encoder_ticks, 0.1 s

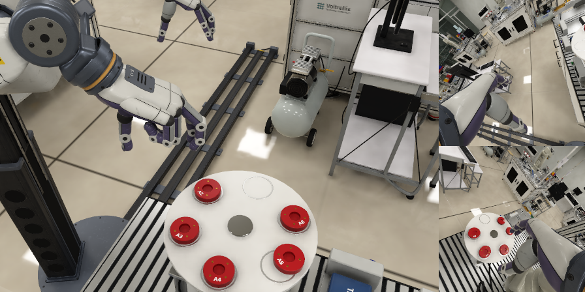R joints 58 107 -33 114 101 -74 15, 402 -479 1347, 0 0 -100, 100 0 0, 82, tips 15 -2 124, 24 92 126, 6 96 125, -10 40 66, -21 39 60. L joints 111 13 -88 113 -105 94 -80, 448 -52 1289, 0 0 -100, -100 0 0, 96, tips 15 12 123, 21 -106 124, 4 -106 125, -13 -107 122, -28 -104 102. Torso joints 867. Base. Camera 451 -916 1746, 6 72 -69, 100 -9 0
2703,3267,1675,3345,3192,1211,2215,82,15,-2,124,24,92,126,6,96,125,-10,40,66,-21,39,60,3315,2195,1041,3338,855,3119,1135,96,15,12,123,21,-106,124,4,-106,125,-13,-107,122,-28,-104,102,867,0,0,2048

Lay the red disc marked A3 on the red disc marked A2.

2703,3289,1597,3375,3173,1291,2219,76,15,2,125,24,91,126,6,92,125,-10,40,67,-21,39,61,3315,2195,1041,3337,855,3119,1135,96,15,12,123,21,-106,124,4,-106,125,-13,-107,122,-28,-104,102,867,0,0,2048
